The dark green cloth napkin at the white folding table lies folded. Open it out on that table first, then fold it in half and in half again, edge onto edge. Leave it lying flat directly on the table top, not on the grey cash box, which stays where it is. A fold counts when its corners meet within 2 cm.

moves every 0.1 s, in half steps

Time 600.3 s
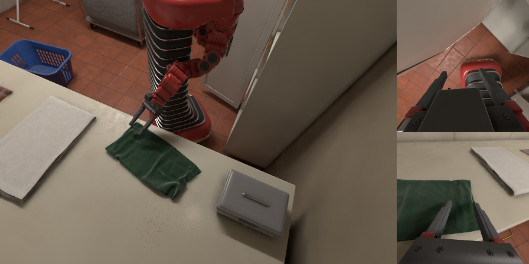C558 R454702371443558442429500571055e493689451 L584768607500600500538500407080e569704561

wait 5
R500500500
hold
hold
hold
hold
R505498503500498500526
R509498504500498498500
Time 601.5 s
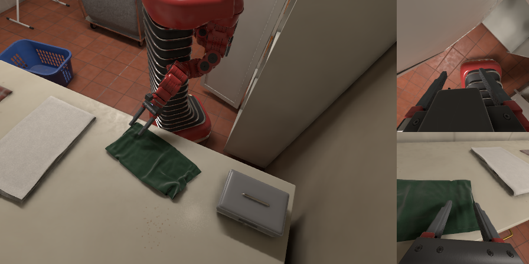C558 R454702370442558442429500570055e493689451 L584768607500600500538500407080e569704561

R515498503
R515498503500498498500
R513498501
hold
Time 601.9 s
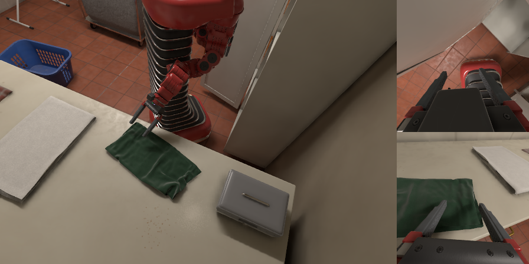C558 R456702371443558442429501570080e493689452 L584768607500600500538500407080e569704561

R502498502500498500500
hold
hold
hold
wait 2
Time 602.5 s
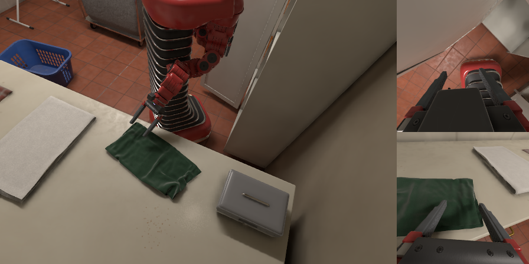C558 R457702371444558441428500569080e493689452 L584768607500600500538500407080e569704561

R520498477500498500500
R544500454502496500500
R570500426502492500500
R589502410502490500500
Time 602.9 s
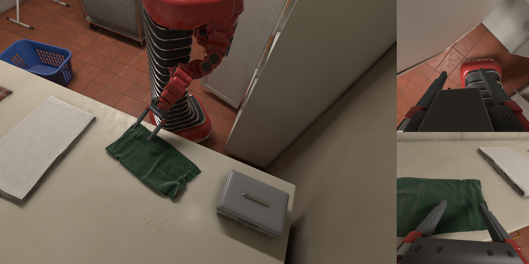C558 R462702366445559441427500568080e496689447 L584768607500600500538500407080e569704561

R598506402500490500500
R600510403500488500500
R580530422504492497500
R556546447505494497500
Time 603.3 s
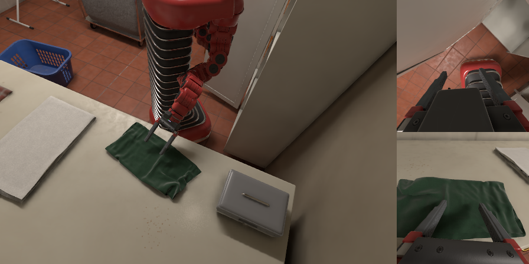C558 R476704351449560438423500564080e508689435 L584768607500600500538500407080e569704561

R531542473505498497500
R514526489
hold
hold
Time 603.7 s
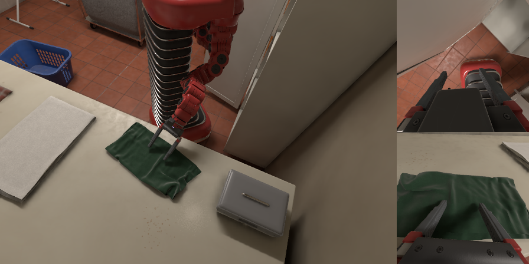C558 R480710347450562439422499563080e512691432 L584768607500600500538500407080e569704561

R498500500
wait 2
R498500502
R498504502
R498506500
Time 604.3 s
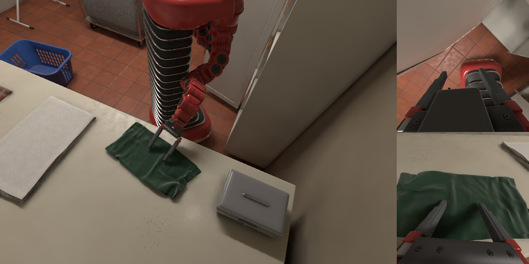C558 R480710347450562439422500563080e513691432 L584768607500600500538500407080e569704561

R498508500
R498508500
R498508502
R498508502
